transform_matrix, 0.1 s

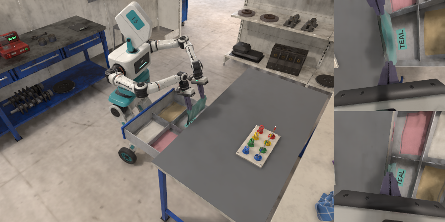R 587 -84 926, 29 -6 -95, -94 19 -30, 2. L 619 86 925, 29 -6 -95, -93 19 -30, 2. Base. Camera 1058 -1258 2052, -36 64 -67, 88 47 -2
right matrix: -0.199 -0.936 0.291 0.587 -0.980 0.188 -0.063 -0.084 0.005 -0.297 -0.955 0.926; gripper: 0.002
left matrix: -0.201 -0.934 0.295 0.619 -0.980 0.192 -0.058 0.086 -0.003 -0.300 -0.954 0.925; gripper: 0.002
base: 0.000 0.000 0.000

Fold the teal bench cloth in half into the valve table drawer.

right matrix: -0.199 -0.925 0.325 0.591 -0.980 0.187 -0.067 -0.084 0.001 -0.332 -0.943 0.903; gripper: 0.001
left matrix: -0.200 -0.924 0.326 0.622 -0.980 0.188 -0.067 0.085 0.000 -0.333 -0.943 0.902; gripper: 0.001
